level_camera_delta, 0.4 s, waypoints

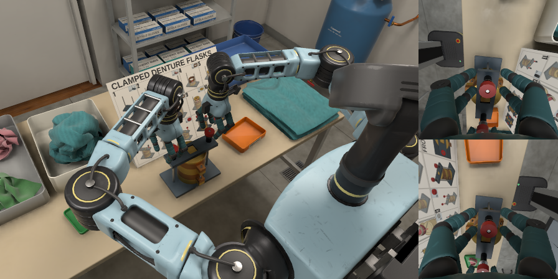R 62 715 701, -1 100 0, 68 1 -73, 39, tips 19 -28 131, 19 28 131, -19 29 131, -19 -28 131. L -72 716 601, 0 100 0, -66 0 75, 39, tips 19 28 131, 19 -28 131, -19 -29 131, -19 29 131. Base. Camera 900, 5 74 67, 100 -7 0

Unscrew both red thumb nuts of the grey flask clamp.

R505500481500628500501t500500500i500500500m500499500r500500500 L497501519501628501501t500500500i500500500m500500500r500500500 B500500500
